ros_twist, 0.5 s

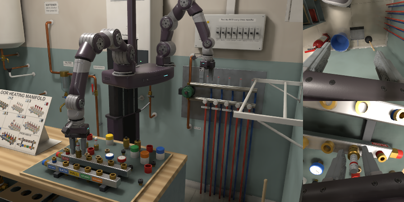R 194 -604 950, 0 0 -100, -80 -60 0, 36. L 323 257 1153, 0 0 -100, 0 100 0, 94. Base. Camera 1166 -1248 1505, -62 73 -28, 76 65 0

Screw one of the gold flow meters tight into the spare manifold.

right_twist: {linear: {x: -0.001, y: 0.000, z: -0.001}, angular: {x: 0.00, y: -0.01, z: 0.68}}
right_gripper: {position: 0.035}
left_twist: {linear: {x: 0.000, y: 0.000, z: 0.000}, angular: {x: 0.00, y: 0.00, z: 0.00}}
left_gripper: {position: 0.094}
cmd_vel: {linear: {x: 0.000, y: 0.000}, angular: {z: 0.000}}
